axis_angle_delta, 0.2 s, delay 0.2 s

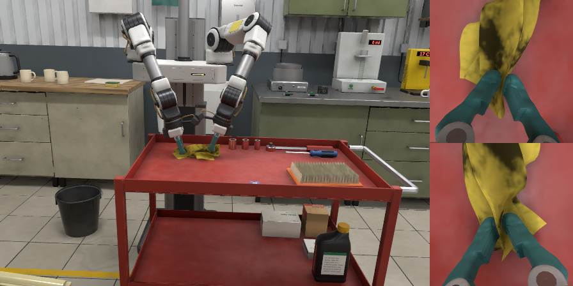R 478 55 845, -1 29 -96, 100 5 0, 3. L 475 163 861, 0 -32 -95, -100 0 -1, 2. Camera 1720 195 1252, -96 -2 -29, -3 100 3

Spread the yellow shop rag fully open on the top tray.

right position: 0.5 0.0 -0.1; rotation: -0.36 0.87 0.33 0.1; gripper: 1.9
left rotation: 0.10 0.96 -0.25 0.1; gripper: 0.0
